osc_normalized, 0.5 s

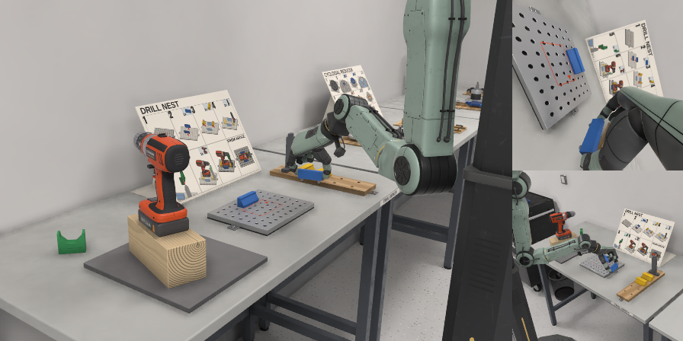R 467 -219 76, 16 -48 -86, 94 33 0, 45, tips 20 12 149, 19 98 150, 8 54 76, -14 52 68. Base. Camera -328 995 527, 61 -74 -30, -77 -64 2

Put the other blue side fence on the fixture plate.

[-0.028, 0.385, 0.023, -0.004, 0.002, 0.819, 0.49, 0.000, 0.000, 0.000, 0.000, 0.000, 0.000, 0.000, 0.000, 0.000, 0.000, 0.000, 0.000, 0.000, 0.000, 0.000]
